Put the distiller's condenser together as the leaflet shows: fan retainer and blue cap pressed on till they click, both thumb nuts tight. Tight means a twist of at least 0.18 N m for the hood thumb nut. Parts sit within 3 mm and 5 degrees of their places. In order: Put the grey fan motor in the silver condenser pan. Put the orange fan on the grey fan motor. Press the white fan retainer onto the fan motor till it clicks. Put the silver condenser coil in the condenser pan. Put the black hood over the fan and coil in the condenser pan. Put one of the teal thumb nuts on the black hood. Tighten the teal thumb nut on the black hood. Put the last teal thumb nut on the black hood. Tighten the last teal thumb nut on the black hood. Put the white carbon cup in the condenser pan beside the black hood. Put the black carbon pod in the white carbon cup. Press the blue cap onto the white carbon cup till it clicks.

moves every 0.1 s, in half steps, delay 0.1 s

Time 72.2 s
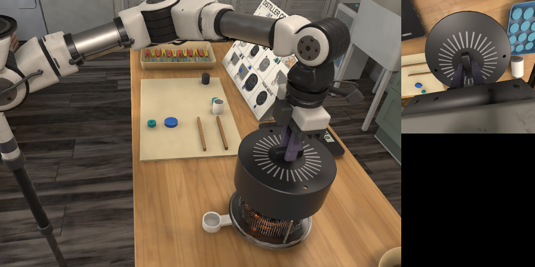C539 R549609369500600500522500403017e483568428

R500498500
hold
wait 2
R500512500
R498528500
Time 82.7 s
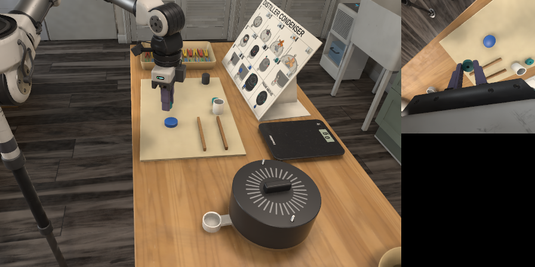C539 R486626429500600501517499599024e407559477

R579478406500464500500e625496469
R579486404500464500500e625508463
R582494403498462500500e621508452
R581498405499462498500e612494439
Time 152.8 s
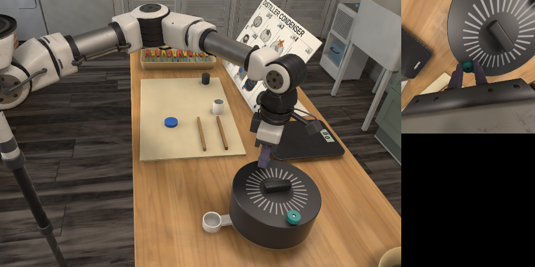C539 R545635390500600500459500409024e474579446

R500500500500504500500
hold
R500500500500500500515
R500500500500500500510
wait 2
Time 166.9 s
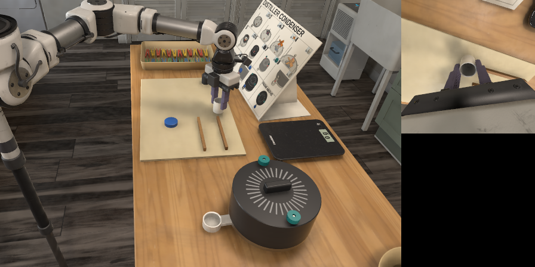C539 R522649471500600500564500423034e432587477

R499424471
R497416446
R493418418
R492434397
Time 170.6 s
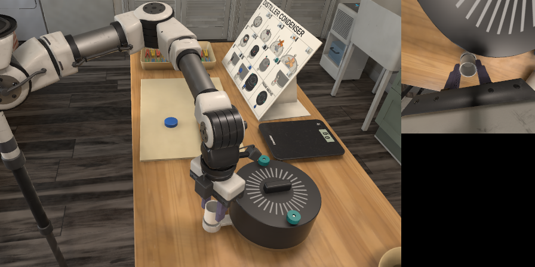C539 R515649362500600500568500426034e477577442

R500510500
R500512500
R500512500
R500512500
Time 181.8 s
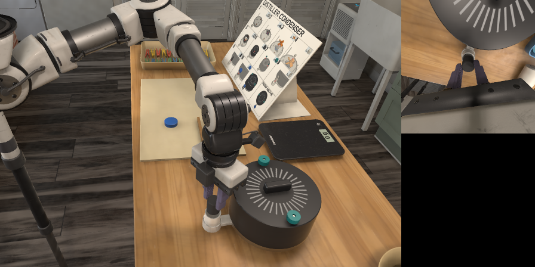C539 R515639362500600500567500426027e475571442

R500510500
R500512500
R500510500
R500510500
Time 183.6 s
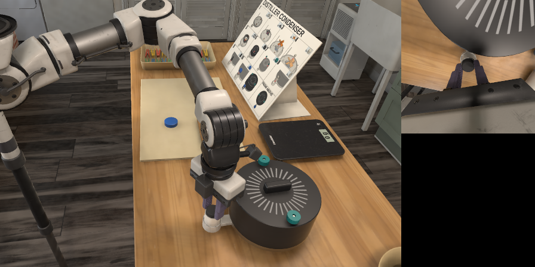C539 R515648362500600500567500426027e476574442

hold
hold
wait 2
R500486502
R499468506
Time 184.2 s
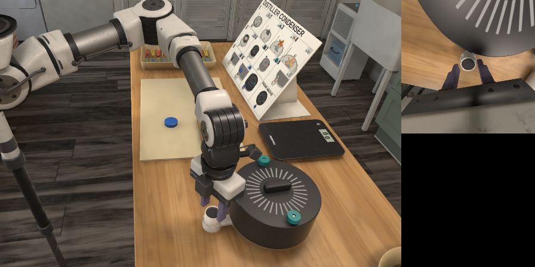C539 R515648362500600500567500426041e476574442

R493450521
R486438540
R477438567
R470448589500500500516
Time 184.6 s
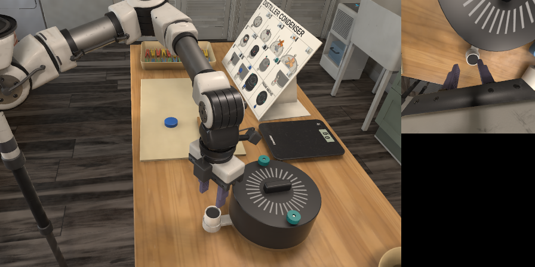C539 R513638366501600500567500426041e472569446

R466462605
R464474611
R464484613
R462490612
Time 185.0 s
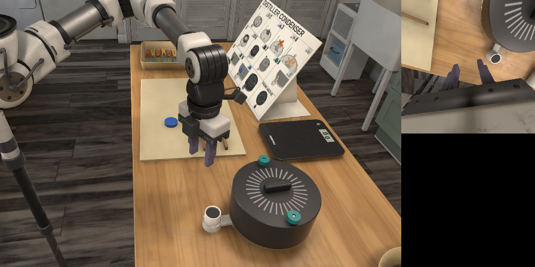C539 R506629388501600500567499426041e455565462

R462496612
R462500614
R463504615
R464510613
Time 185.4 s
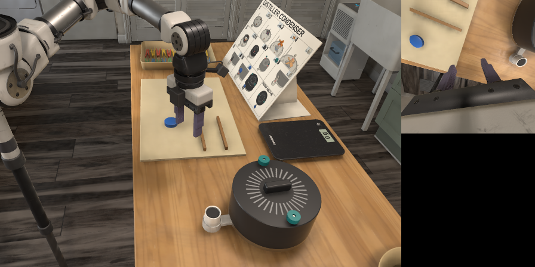C539 R498628412501600500567499426057e432567474

R464518611
R463526608
R466540603
R469554591
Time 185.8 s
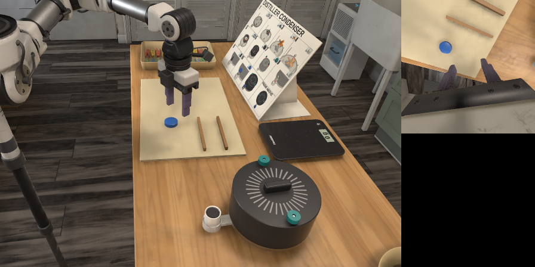C539 R490631436500600500567500426057e411571480

R478562565
R486562540
R495548519
R499530506
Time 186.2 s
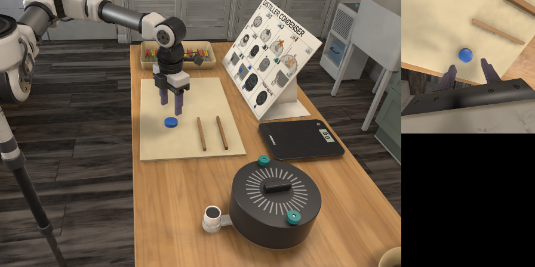C539 R484644451500600500567500426057e400579482

R500514500
hold
R500500500
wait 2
R500516500
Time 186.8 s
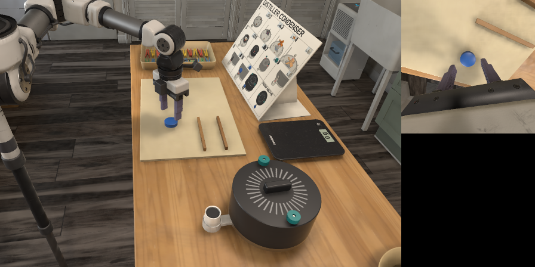C539 R484648452500600500567500426057e400580482

R500532502
R501540502
R500538500
R500524500
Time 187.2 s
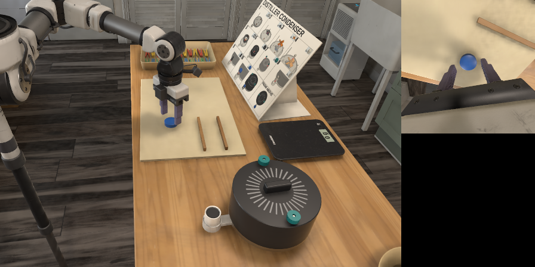C539 R484653452500600500567500426057e400583482

hold
R500500500
R500500500500500500460
R500500500500500500460
R500500500500500500460
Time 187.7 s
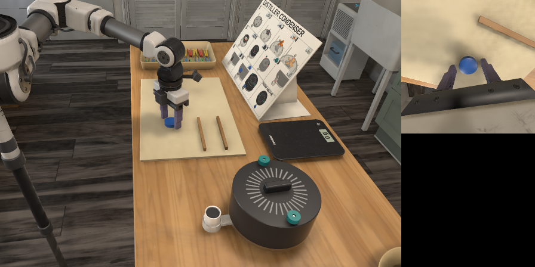C539 R484657452500600500567500426057e401585482

R500500500500500500460
R500500500500500500490
R500500500500500500490
R500500500500500500490
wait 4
R500484498
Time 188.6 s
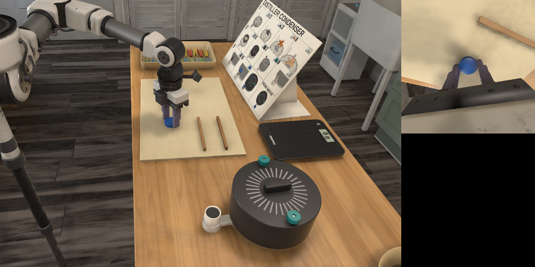C539 R484657452500600500567500426040e401585482

R501464496e498490500
R503444488
R507428479
R515418454
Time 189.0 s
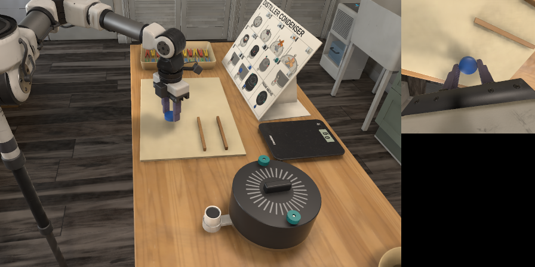C539 R485647450500600500567500426040e401582482

R523418432
R530432411
R534448397
R535464391
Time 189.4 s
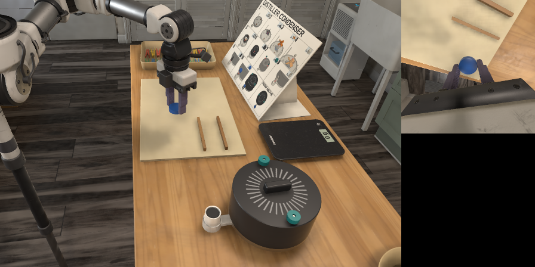C539 R490631434500600501567500426040e410573481

R538478388
R538488386
R539494384
R539500384
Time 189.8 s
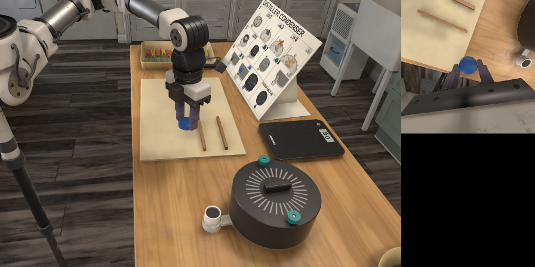C539 R498627410500600501567501426040e432567475

R538504386
R538508386
R538512386
R536520387
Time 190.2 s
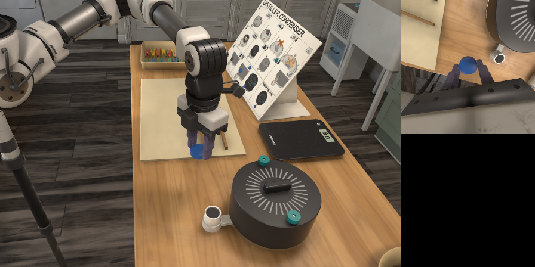C539 R507628385500600501567500426040e455565462

R534530395
R527540416498500500500
R519544439
R512540468
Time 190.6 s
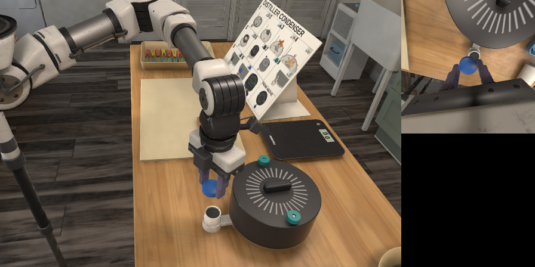C539 R514635365500600500567500426040e472568445

R505530487
R500516498
R500504500
hold
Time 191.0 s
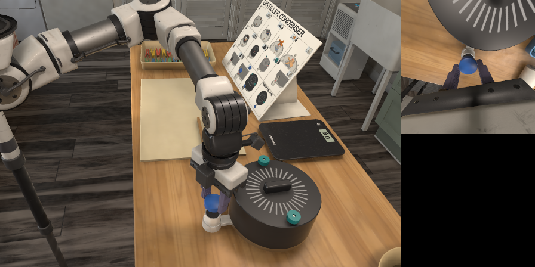C539 R515640362500600500567500426040e476571442

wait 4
R500502500
R500508500
R500512500
R500512500
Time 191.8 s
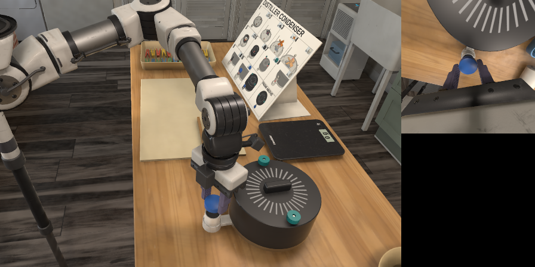C539 R515641362500600500567500426040e476572442

R500510500
R500510500
R500512500
R500512500
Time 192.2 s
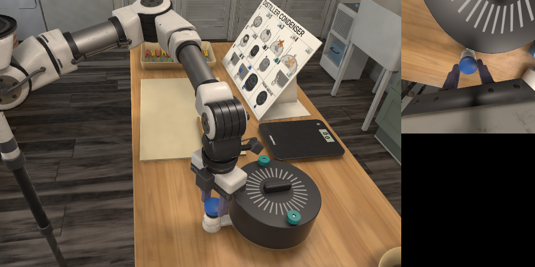C539 R515644362500600500567500426040e476573442

R500512500
R500510500
R500510500
R500512500
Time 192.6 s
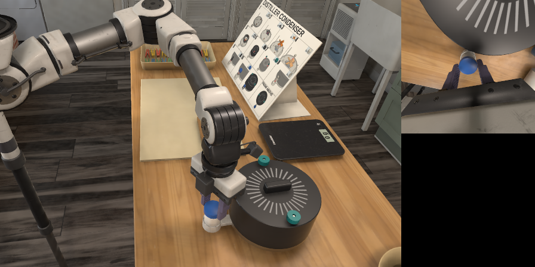C539 R515646362500600500567500426040e476574442

R500512500
R500512500
R500512500
R500512500
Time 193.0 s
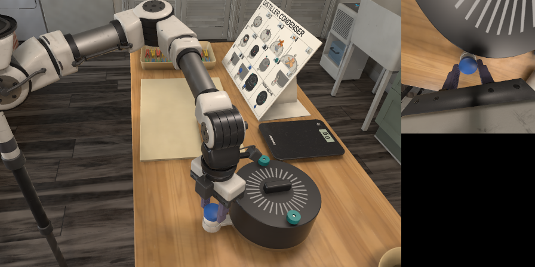C539 R515649362500600500567500426040e477575442

R500512500
R500518500
hold
R500518500
hold
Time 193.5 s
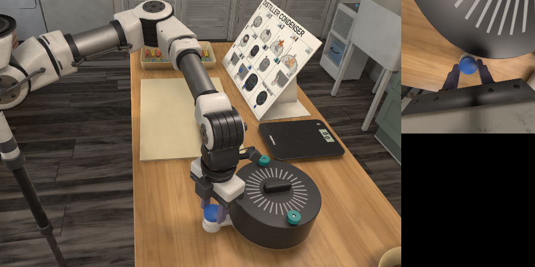C539 R515649362501600500567500426040e477576441

hold
R500510500
R500502500500500502514
R500500500
R500500500500500500500
hold
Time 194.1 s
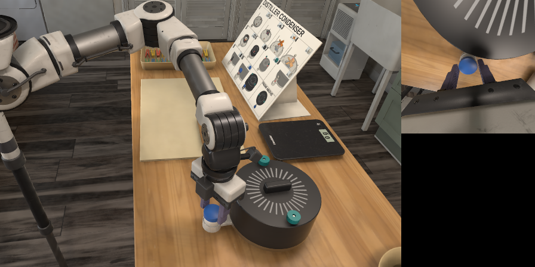C539 R515649362500600500567500426051e477576441

hold
hold
R500484500
R500462500500500500526
R498438501
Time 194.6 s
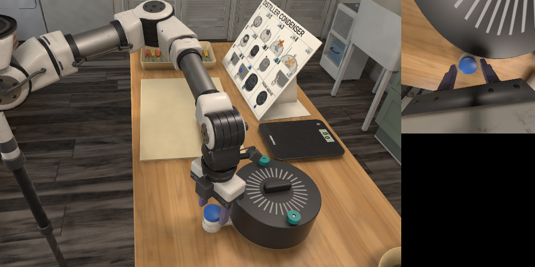C539 R515648362500600500567500426054e477575442

R492418500
R476400496
R462392495
R455402497
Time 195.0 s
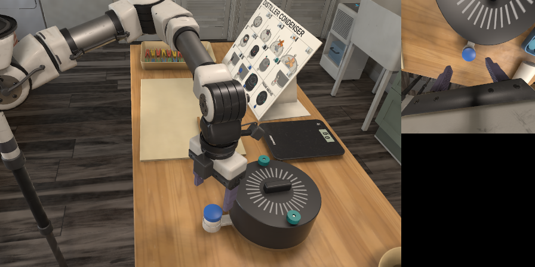C539 R513631361500600500567500426080e474566442

R458422496
R468446496
R480468499
R490486500
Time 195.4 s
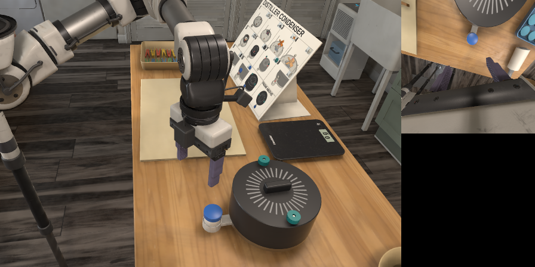C539 R504613360500600500567500426080e470557444

hold
hold
hold
hold
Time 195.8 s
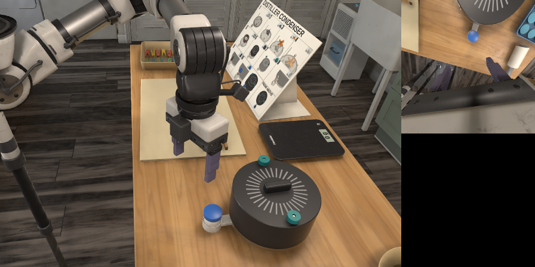C539 R503612360500600500567500426080e469556444

hold
hold
hold
hold
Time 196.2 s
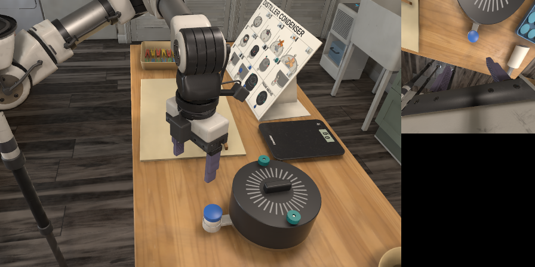C539 R503612360500600500567500426080e469556444

hold
hold
hold
hold
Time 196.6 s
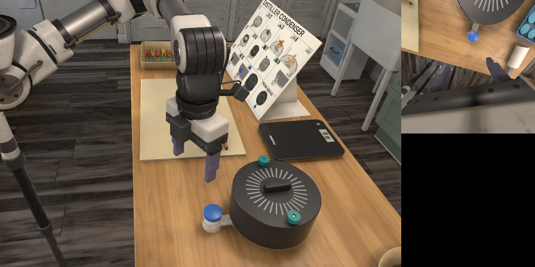C539 R503612360500600500567500426080e469556444

done
